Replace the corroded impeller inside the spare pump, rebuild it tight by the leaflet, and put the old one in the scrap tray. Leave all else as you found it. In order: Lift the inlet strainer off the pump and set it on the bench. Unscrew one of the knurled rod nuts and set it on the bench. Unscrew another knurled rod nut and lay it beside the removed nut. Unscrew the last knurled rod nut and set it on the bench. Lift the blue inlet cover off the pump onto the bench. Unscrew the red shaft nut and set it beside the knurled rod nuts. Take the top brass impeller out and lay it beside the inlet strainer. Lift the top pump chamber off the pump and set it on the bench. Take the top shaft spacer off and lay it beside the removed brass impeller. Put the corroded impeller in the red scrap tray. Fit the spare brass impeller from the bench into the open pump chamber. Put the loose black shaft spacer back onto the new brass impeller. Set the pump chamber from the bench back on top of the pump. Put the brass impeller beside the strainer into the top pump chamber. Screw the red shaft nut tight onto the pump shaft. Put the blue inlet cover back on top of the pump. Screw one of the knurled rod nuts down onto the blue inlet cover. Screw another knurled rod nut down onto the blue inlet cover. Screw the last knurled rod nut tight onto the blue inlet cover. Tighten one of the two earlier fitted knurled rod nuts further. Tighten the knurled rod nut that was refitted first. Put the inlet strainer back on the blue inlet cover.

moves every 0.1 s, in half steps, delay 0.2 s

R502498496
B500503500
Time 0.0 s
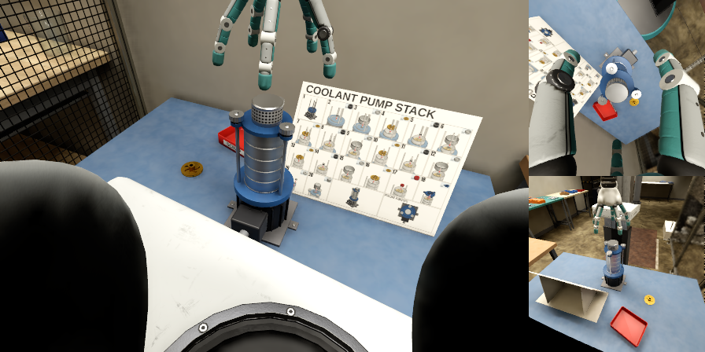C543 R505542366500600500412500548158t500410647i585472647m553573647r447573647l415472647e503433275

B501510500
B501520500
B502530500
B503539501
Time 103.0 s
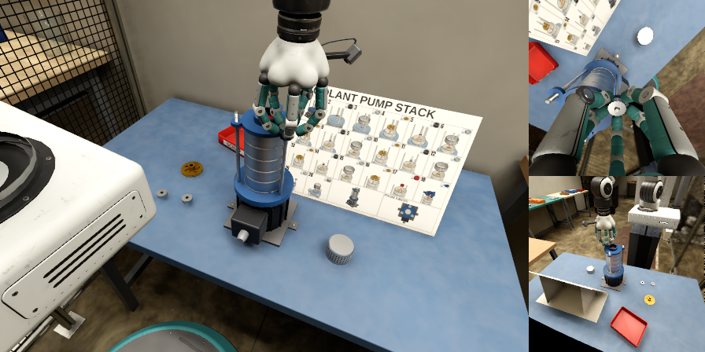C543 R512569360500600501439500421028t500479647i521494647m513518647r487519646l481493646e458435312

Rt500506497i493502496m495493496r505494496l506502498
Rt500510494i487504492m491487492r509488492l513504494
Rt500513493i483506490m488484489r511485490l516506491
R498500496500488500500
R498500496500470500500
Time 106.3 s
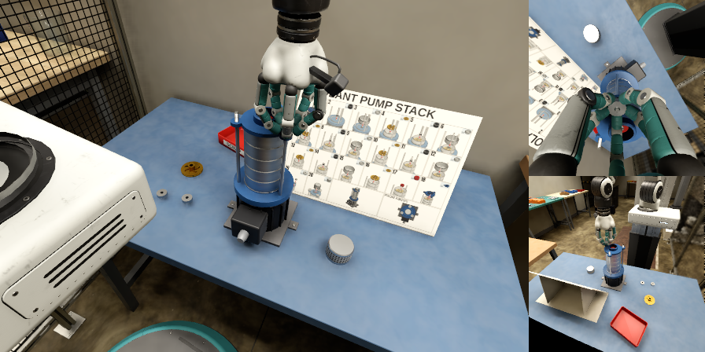C543 R512569360500600500406500533022t500482646i518494646m512515646r489516645l482494645e458435312

R497498497502412501500t500511494i486502493m492487492r509490493l513507492
R497500497502432501500t500504497i494501497m496495497r504496497l506503497
R498500496500456500500t500499500i500501500m500501500r500501500l500500501
R498500496500476500500i501500500l499500500
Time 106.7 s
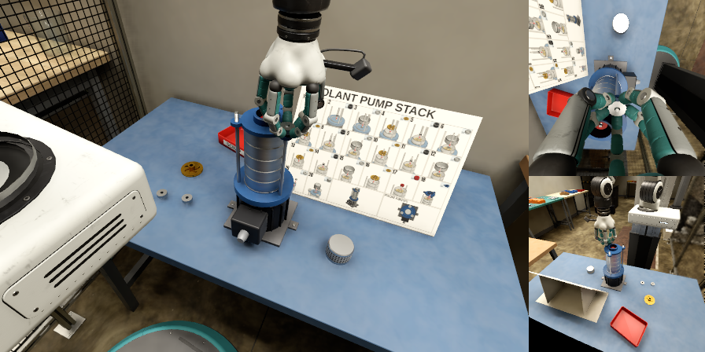C543 R512569360499600500406499465022t500482646i518494646m512515646r489516645l482493645e458435312

Rm501500500r500501500
Rt500500499i500499500m501500500r499501500l499500499
Rt500498500i502499500m502502500r498502500l498500500
R498498499t500498500l498500500
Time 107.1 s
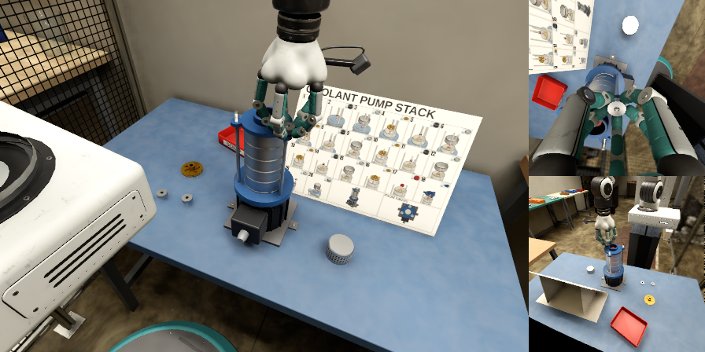C543 R512569360499600500413500451025t500480647i520494646m512517646r488517646l481492645e458435312

R498496499500504500500t500498500r499501500
R501494498501516498500r500499500
R501490498501532498500t500499500r500499500l501500500
R500492497500554500500t500499500i501500500r500500501l500500501
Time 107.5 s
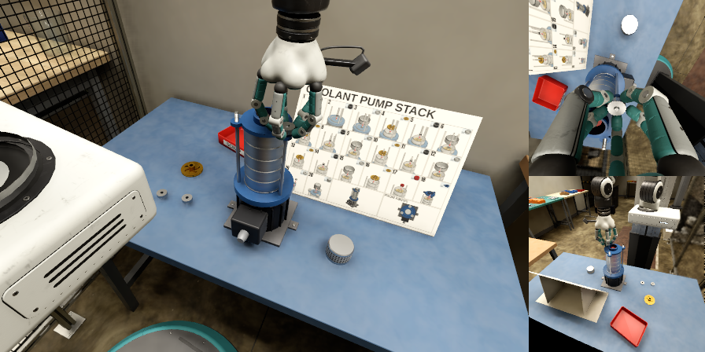C543 R512569360499600500411499454030t500477646i521493646m514519646r486519646l479492645e458435312

R500496497499574502500t500499500m500501500r499501501l499500501
R501498498500592500500
R500498500500602500500i501500500r500501500l498500500
R498498499500604500500r500501500
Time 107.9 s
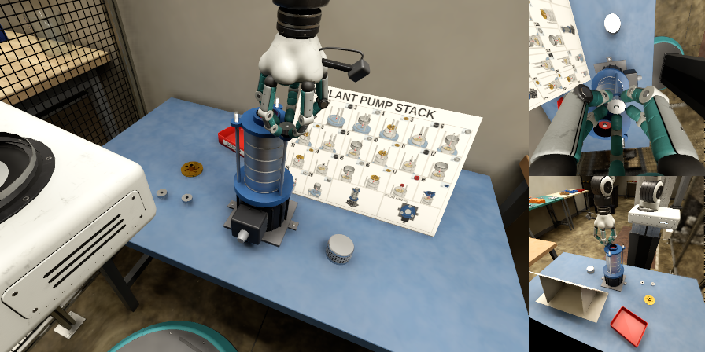C543 R512568359499600500401500489031t500476646i522493646m514519646r486519646l479492646e457434312

R500498497500604500500
R500496497500606500500
R500496497499606502500
R500498497499606502500
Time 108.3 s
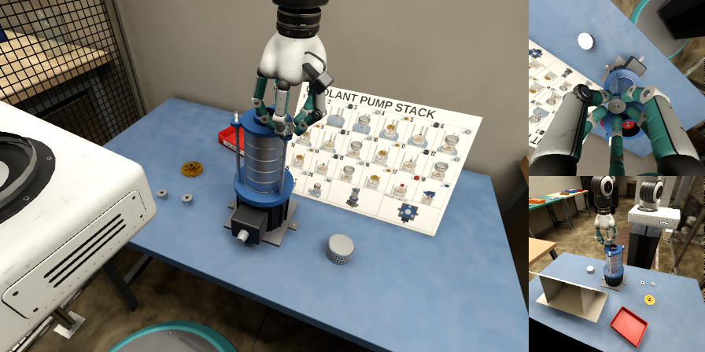C543 R512568360500600500428500569032t500476646i523493646m514520646r486519647l477492646e457434312

R500500497500606500500
R498498499500606500500
R498498499500606500500
R501500498500606500500
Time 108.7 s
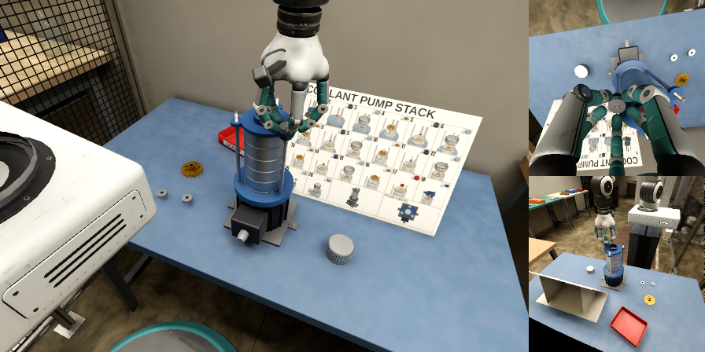C543 R512568359500600500499500600032t500476646i523493646m514520646r486520647l477492646e457434312

R501500498500604500500
R500498497500604500500
R500498497500606500500
R500498497500606500500
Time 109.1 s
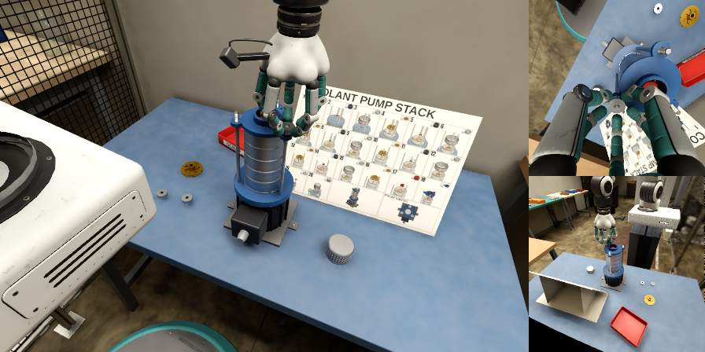C543 R512568360500600500571500571032t500476646i523493646m514520646r486520647l477492646e457434312

R498500499500606500500
R498500499502606501500
R500500497502606501500
R500498497500604500500
